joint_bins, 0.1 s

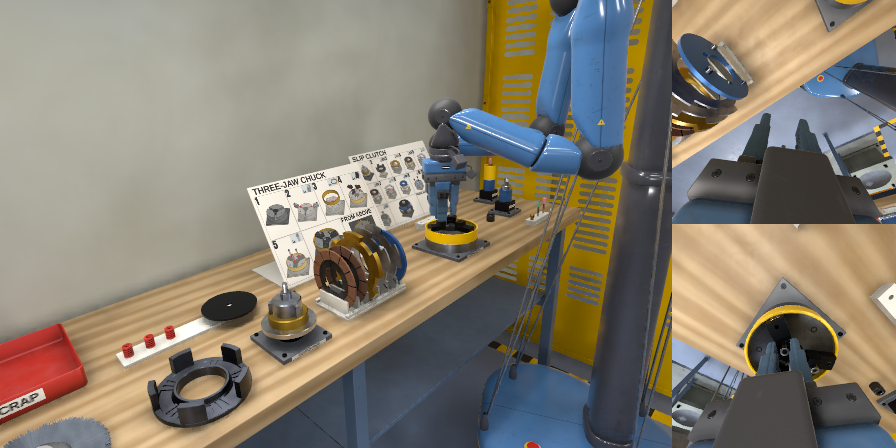R joints -29 0 94 0 -94 5, 393 -41 109, 0 0 -100, 41 -91 0, 19. L joints 3 -13 127 0 -113 -72, 340 229 218, 1 0 -100, -93 -36 -1, 38. Torso joints 844. Base. Camera 166 1216 533, 40 -86 -33, -91 -40 -7

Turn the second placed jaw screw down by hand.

128 128 128 128 128 82 51 128 128 128 128 128 128 103 128 128 128 128
